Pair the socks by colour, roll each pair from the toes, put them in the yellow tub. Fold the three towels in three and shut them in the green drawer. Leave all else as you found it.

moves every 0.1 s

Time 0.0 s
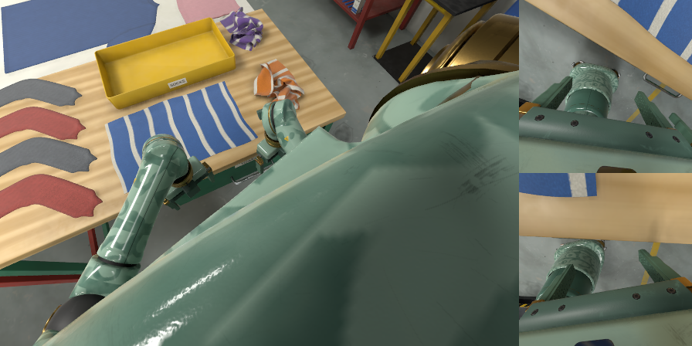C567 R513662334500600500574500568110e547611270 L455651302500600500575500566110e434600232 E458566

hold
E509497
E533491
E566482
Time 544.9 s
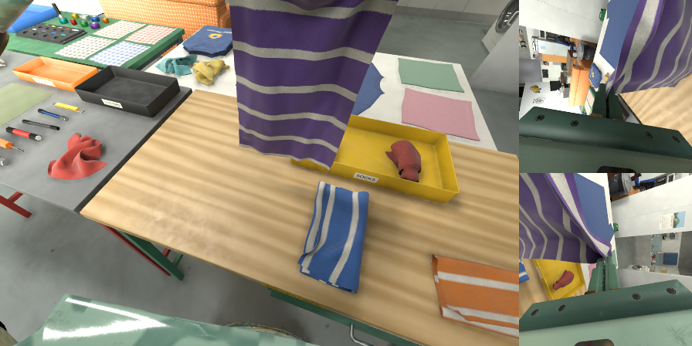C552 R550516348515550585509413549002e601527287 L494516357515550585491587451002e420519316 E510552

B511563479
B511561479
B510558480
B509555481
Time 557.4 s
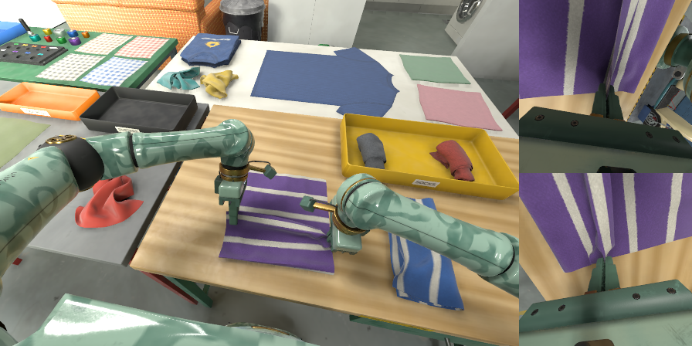C552 R545634304501599511514489599002e607584263 L484633314494588454488453412002e422571311 E510552

R501500503497500500500
R501500505496500500500 L500501501499500501500
R501501505496500501500 L500501502498500501500
R501501506496500501500 L501501502
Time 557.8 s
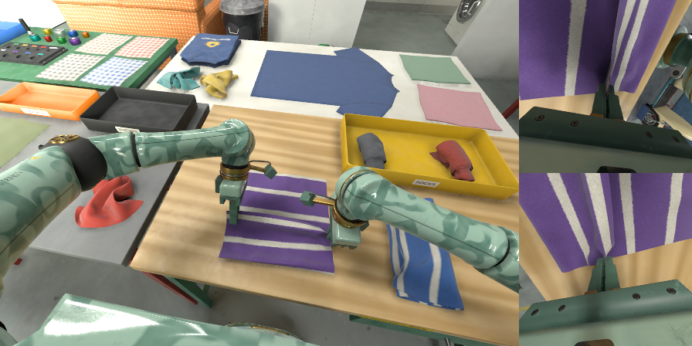C552 R546635306501600505514495599002e606583264 L485634315493587452488451413002e424571312 E510552

R501501505497500500500 L501500501499500500500
R500500504497500500500 L500500501499500500500
R500500503
R501500502499500500500
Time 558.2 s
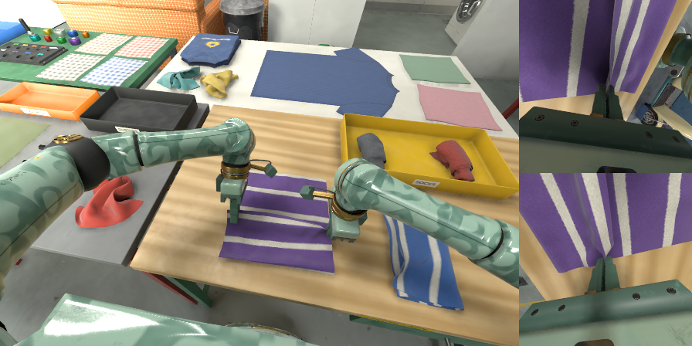C552 R546635308500600501513499599002e605582266 L485634315493587451488450414002e424571312 E510552

hold
hold
hold
R500500499500500500538 L499500500500500500538
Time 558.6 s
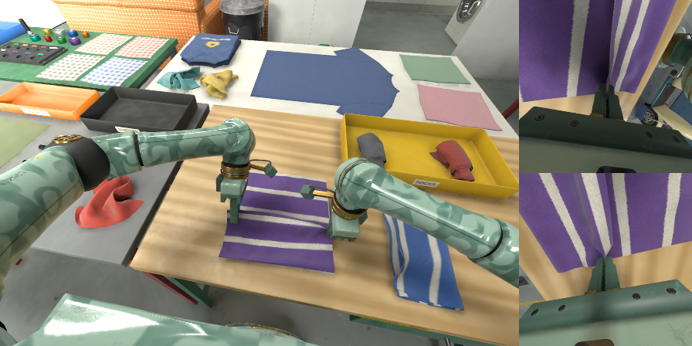C552 R546635308500600500514500599002e605582267 L485634315493587451488450414005e424571312 E510552

hold
hold
hold
hold
hold
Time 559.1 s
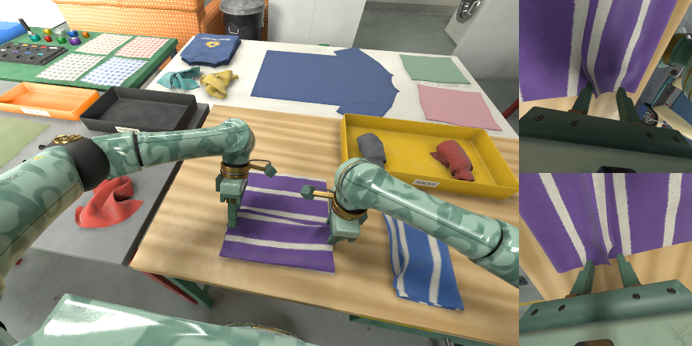C552 R546635308500600500514500599040e605582266 L485634316493587451488450414040e424571312 E510552

R500493502 L501497504501500500500
R500487504 L502494510502500500500
R500485506 L503493515504500499500
R500486509 L504492518506500499500
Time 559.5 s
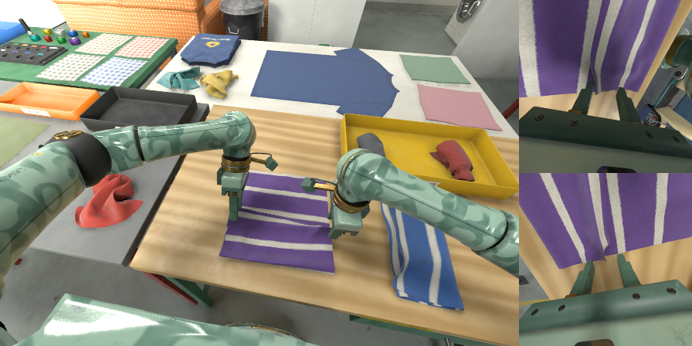C552 R546630310500600500513500599040e605580269 L486632321494589455488454412040e425569313 E510552

R499488514 L504490520508500499500
R499490519e492497510 L504489523510500499500e501496502
R499491526 L503489527513500498500
R498493530 L503489528514500498500
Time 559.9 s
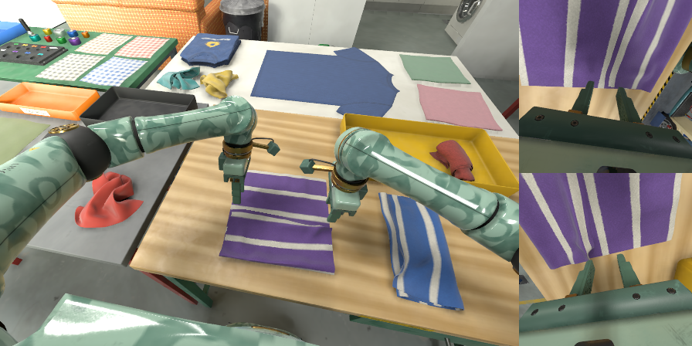C552 R546626320500600500513500599040e602577274 L487627332496595470487470406040e426567314 E510552

R498495530 L504491527513500498500
R498497528 L504495525513500499500
R499501526 L503500523511500499500
R499505524 L502504521509501499500
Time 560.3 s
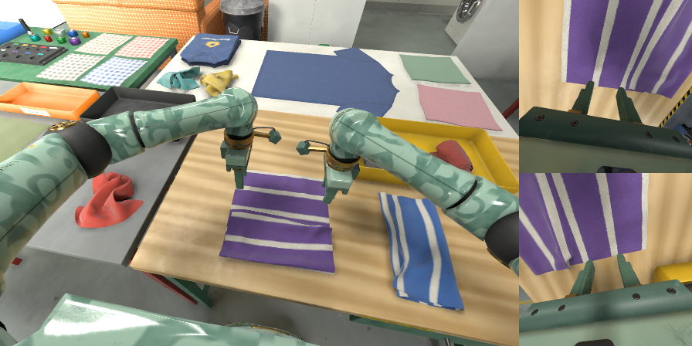C552 R545626332500600499514501599040e595575280 L489626343498599487486487402040e427566315 E510552

R499509523501501500500 L502509519508501499500
R500512523 L502512519508501499500
R500513520 L502513517507501499500
R500513518502501500500 L502513514506500499500
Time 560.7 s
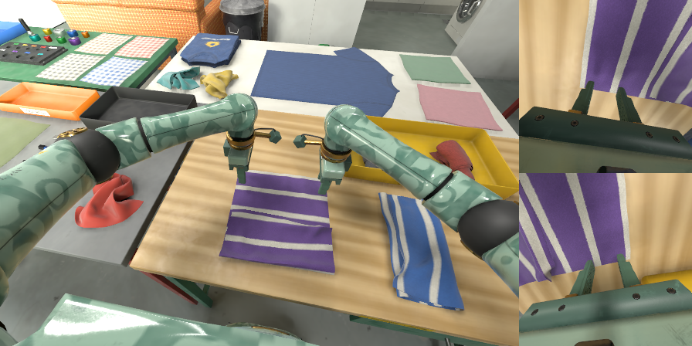C552 R545631342500600499514501599040e588576283 L490631351499600497485497401040e429569314 E510552

R500511514 L502512510504500499500
R500509509 L501509507503500499500
R500505504 L500504504
hold
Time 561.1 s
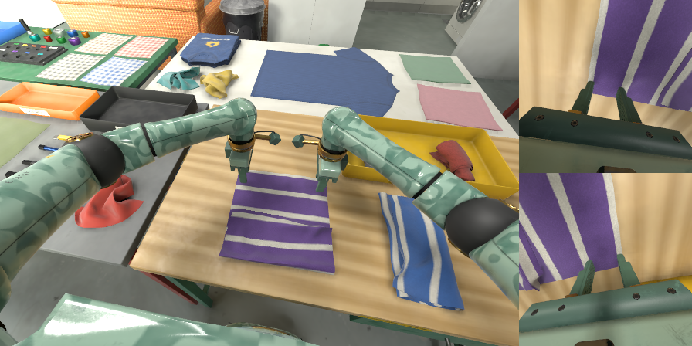C552 R545634345500600501515499599040e584577284 L490634354500600501485501401040e430571313 E510552

L500500499
hold
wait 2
R501502501 L500502501
R502504502 L500504503
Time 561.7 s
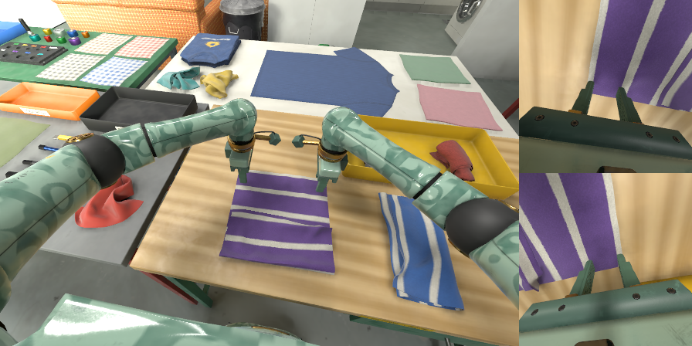C552 R546635346500600501515499599040e584577284 L490635354500600501485501401040e431571313 E510552

R501505502 L500505504
R501505502 L499505503
R501504501 L499504501
R500504500 L500504501
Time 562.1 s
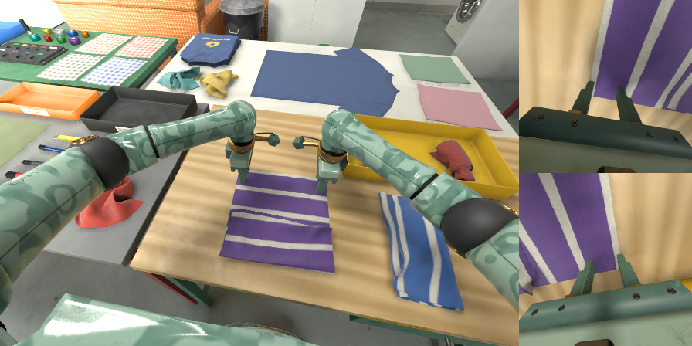C552 R546637347500600501515499599040e583578284 L490637355500600501485501401040e432572313 E510552

R500504500 L500504500
R500504500 L500503500
R500502499 L500502500
R500502499 L500503500
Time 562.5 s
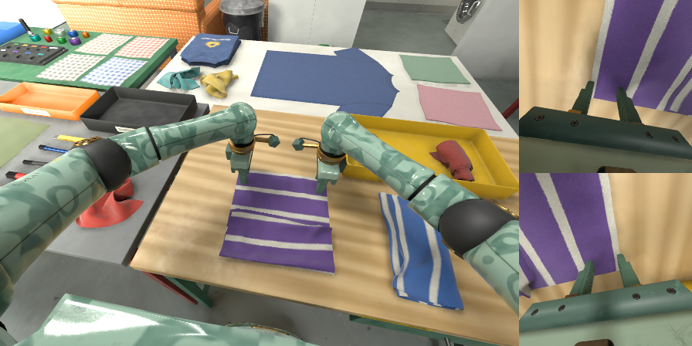C552 R546639347500600501515499599040e582578284 L490638356500600501485501401040e433573313 E510552

hold
hold
R500503498500500500490 L500503498500500500490
R499503496500500500490 L499503496500500500490
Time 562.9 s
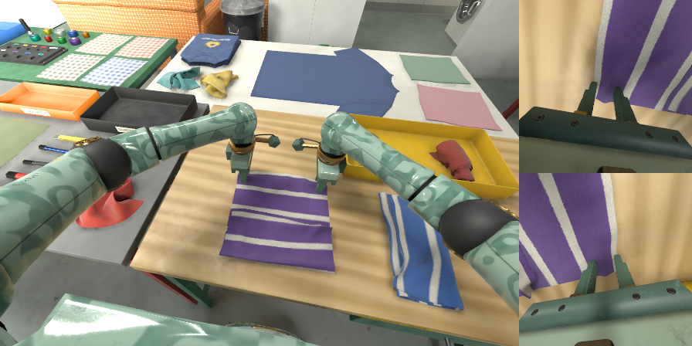C552 R546639347500600501515499599030e582578284 L490638355500600501485501401030e433573313 E510552

R500502497500500500496 L499503497501500500497
hold
hold
hold
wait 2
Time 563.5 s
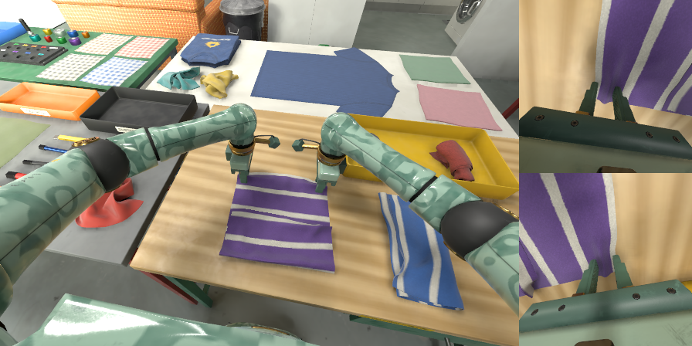C552 R546638346500600501515499599026e583578284 L490638355500600501485501401027e432573313 E510552

R500503497500500500490 L499503497500500500490
R500503496500500500490 L499503495500500500490
R500502497500500500497 L499503497500500500495
hold
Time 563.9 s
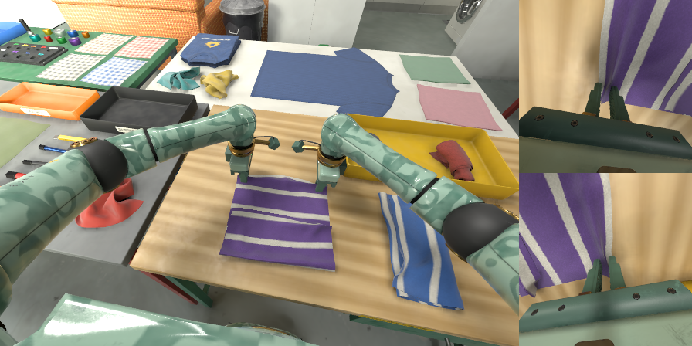C552 R546638345500600501515499599013e584579283 L490638354500600501485501401014e431573312 E510552

hold
L499503499
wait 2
R500503497500500500493 L499503497500500500493
R499503495500500500493 L499503496500500500493
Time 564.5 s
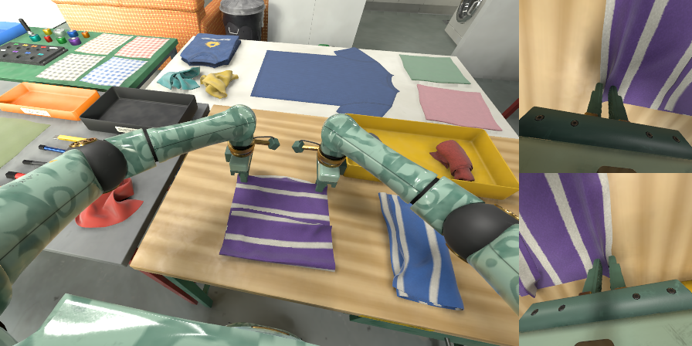C552 R546639345500600501515499599012e584579283 L490638354500600501485501401004e431573312 E510552

R499502496500500500494 L499503497500500500495
hold
hold
hold
hold
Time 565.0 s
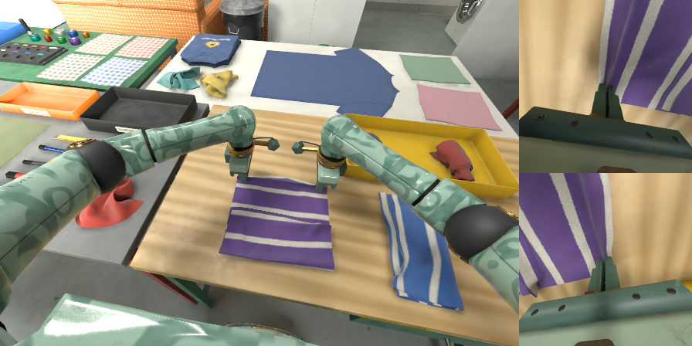C552 R545638344500600502515498599003e584579283 L490638353500600502485502401002e430573312 E510552

R499497498 L500497497
R499491496501500500500 L500491495500500500500
R498484495502500500500 L500485494502499500500
R497481493502500500500 L499482493503499500500
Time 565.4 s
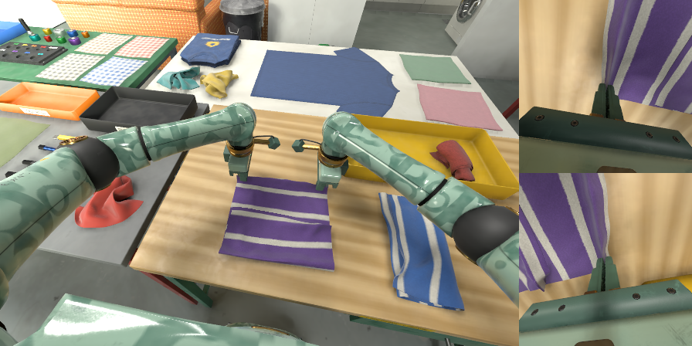C552 R545634342500600504515496599003e587579282 L490634351500600504486504401002e428572312 E510552

R497481492503499499500 L500480492503499500500
R498482491503499499500 L500482491503499500500
R497483490503499500500 L500484489503500499500
R497485489504500500500 L499485488503500499500
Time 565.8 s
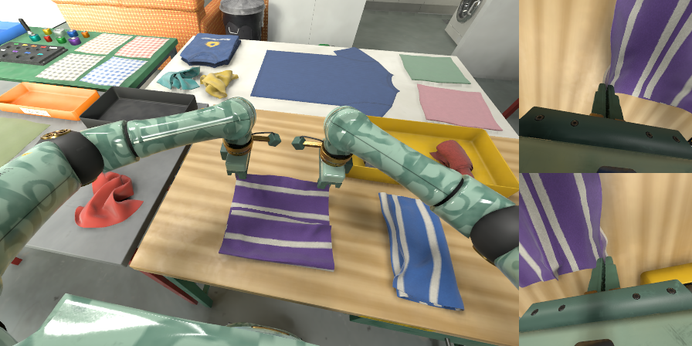C552 R543626338501600509514491599003e591577281 L490626347502600509486509401002e423568312 E510552

R497487486505500499500e510502493 L499486486505500500500
R498488483506500499500 L499487483506500500500
R497488481507500499500 L499488481507500499500
R496488479507500499500 L499488479507500499500
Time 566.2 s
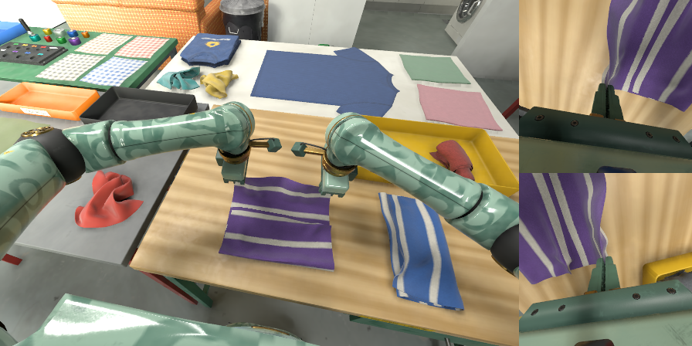C552 R542620331503598520514480597003e597577277 L489620339503598519487519403002e417566312 E510552

R496491479508500499500 L499491479508500499500
R496494479508500499500 L499494479508500499500
R496498479508500499500 L498497479508500499500
R497501480508500498500 L498501479509500499500
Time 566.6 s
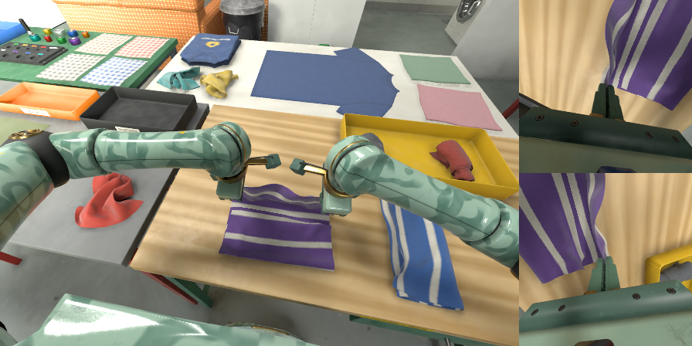C552 R540618321504595532513468594003e602578273 L488618330505595532487532406002e413566310 E510552

R497505479508500498500 L498505480509500499500
R498508479509500499500 L498508480509500499500
R498509480509500499500 L498509480509500500500
R498509481509500499500 L498510481509500499500
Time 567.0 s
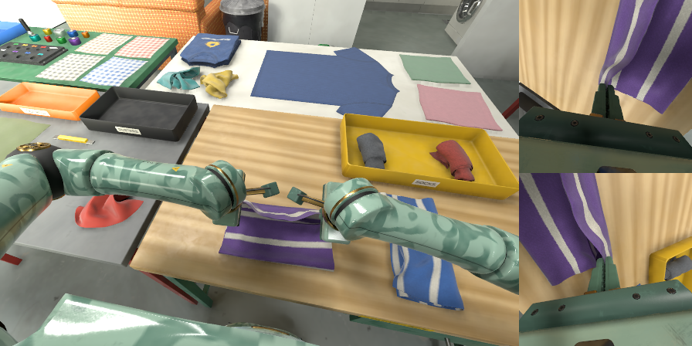C552 R539622313506589545512455588003e604583267 L487622321506589545488545412002e412571308 E510552

R497510482509500499500 L498510483509500499500
R497510484508500498500 L498509485508500499500
R498510485508500498500 L498510485508500499500
R498511485507500499500 L498511485508500499500
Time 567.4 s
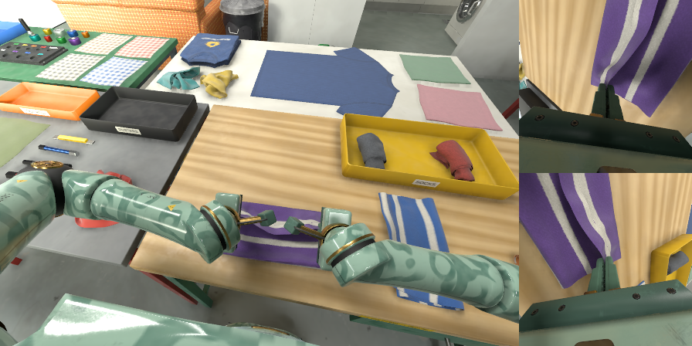C552 R538626306508583556511444582003e604588261 L486626314508583555489556418002e412578304 E510552

R498511486507500499500 L499511486508500499500
R498511488507500499500 L499511488507500499500
R499508490505500499500 L499509491505500500500
R499506493504500500500 L499506494504500500500
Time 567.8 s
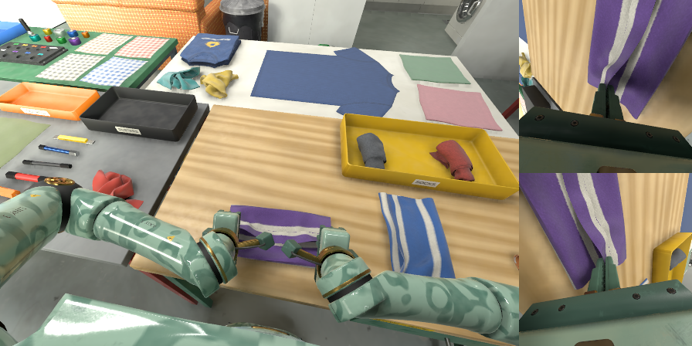C552 R538630301509577563511437577003e604592256 L486630310508577563489563423002e413584300 E510552

R500503497 L499503496
R500501499
L500500500
hold
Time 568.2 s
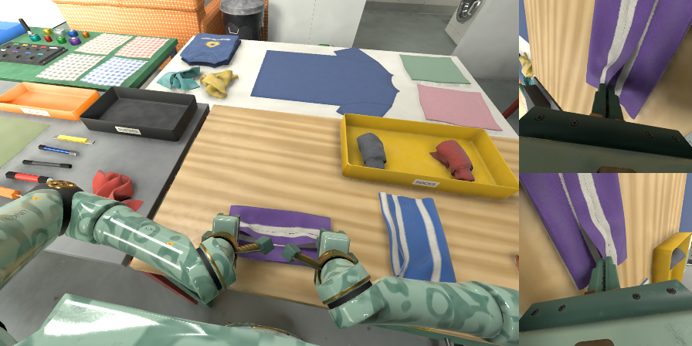C552 R537631300509576564511436576003e604592255 L486631309509577564490564424002e413585299 E510552

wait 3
R501500499 L499500499
R501500499499500500500 L498500499
R502500498 L498500499499500500500
R502500498499500500500 L498500499498500500500
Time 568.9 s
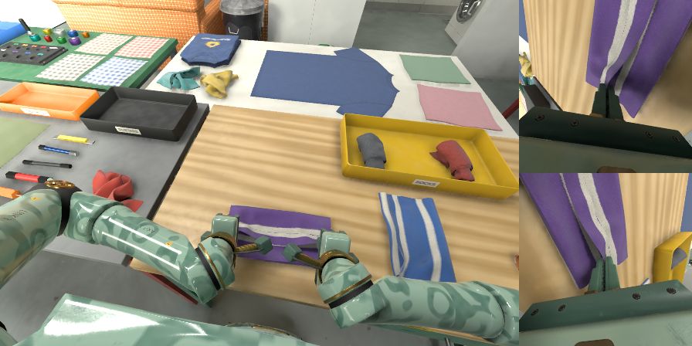C552 R538631300509577563511436576003e604592255 L485631309509577563490564424002e412585299 E510552

R502501498498500500500 L497500499
R502501498 L497500499499500500500
R502500498499500500500 L498501499
L498500499499500500500
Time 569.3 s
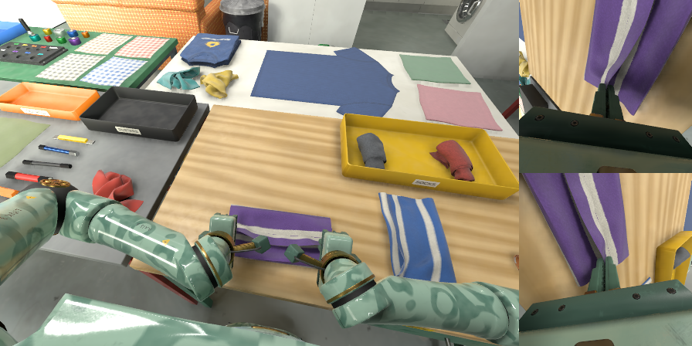C552 R539631299508579561511438578003e605592254 L484631309509578562490562422002e411584299 E510552

L499500500
hold
R501500500
hold
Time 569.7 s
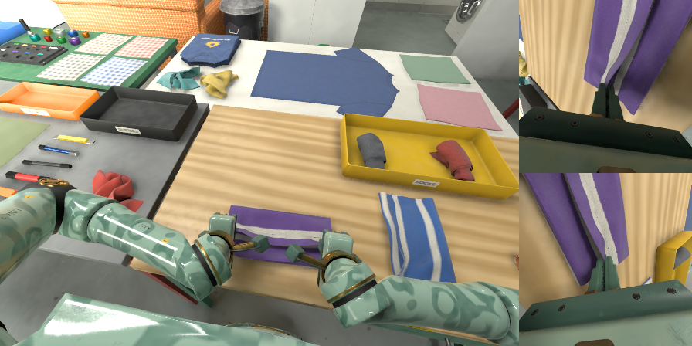C552 R539632299508579561511438578003e606592254 L484632309509579561490562422002e411583299 E510552

hold
R500499499500500500519 L500500499500500500520
hold
R500500500
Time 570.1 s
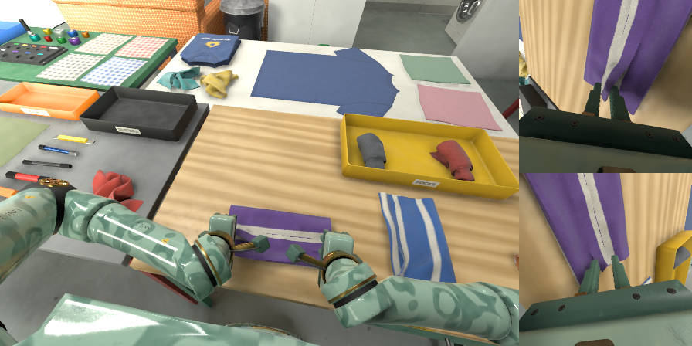C552 R539631299508579561511438578022e606592254 L484632309509579561490561422022e411584299 E510552

L500499500
hold
hold
hold
R499499496496500500500 L499500496497500501500
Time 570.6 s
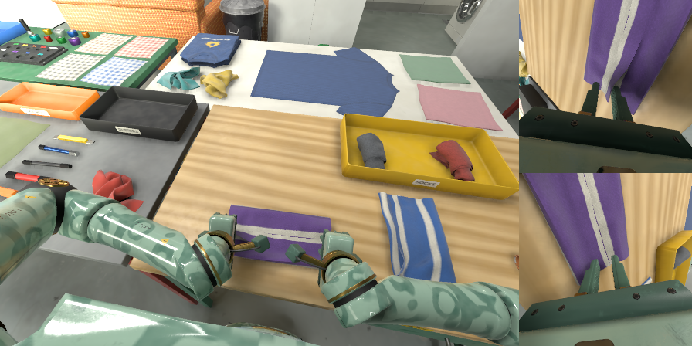C552 R539632299508579561511438578022e606592254 L484631309509579561490561422022e411584299 E510552

R498499492493500501500 L498499492493500501500
R498499490491500502500 L498498491490500501500
R498498491489500501500 L499498491489500502500
R499497493488500501500 L500497493488500502500
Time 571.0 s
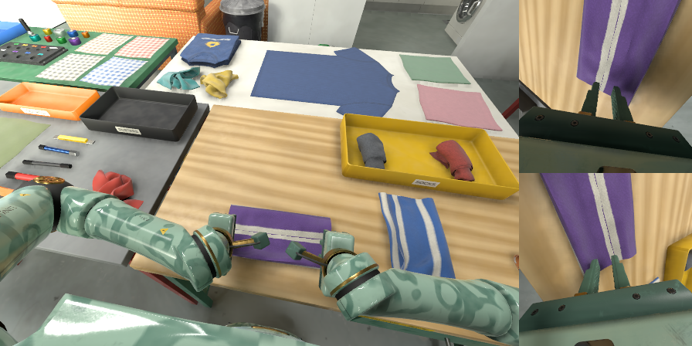C552 R538631295507586550512450586022e605592255 L483631305507586550488550414022e410582299 E510552

R499495496488500502500 L500496496488500501500
R499493500487500502500 L500493499488500501500
R500491504487500501500 L501491503487500502500
R500489507486500502500 L502488506486500502500
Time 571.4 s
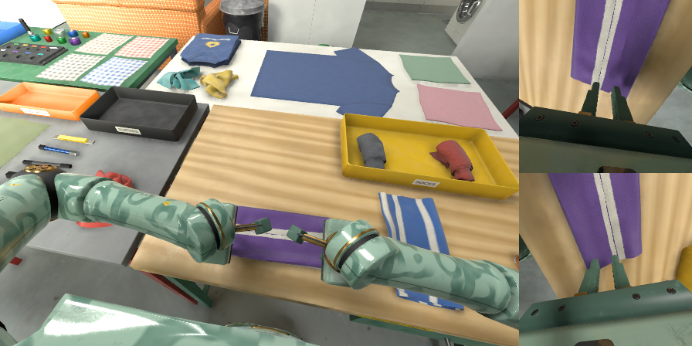C552 R538628295505594533513467594022e604589259 L483628305504594533487533406022e410578303 E510552

R500487508486500502500 L503486507486500502500
R500486508487500502500 L503486508487500502500
R500487508489500501500 L503487507488500501500
R500489508491500501500 L502489506491500501500
